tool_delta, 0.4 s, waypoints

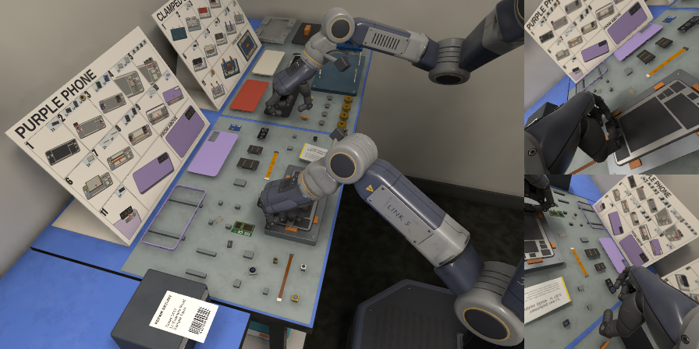R 55 568 785, 0 100 0, -96 0 -27, 26, tips 16 18 106, 17 75 107, 6 44 75, -10 40 66, -21 39 60. L 26 614 485, 0 100 0, 96 0 -27, 6, tips 18 -32 106, 18 -61 108, 6 -45 64, -10 -42 58, -22 -42 52. Base. Camera 636, -2 71 71, 100 3 0

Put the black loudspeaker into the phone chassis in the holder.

R500500500500500500499t500500500i500500500m500500500r499500500l500500500 L501500506499500499494t500497498i501504498m500500500r500500500l501501500 B500500500
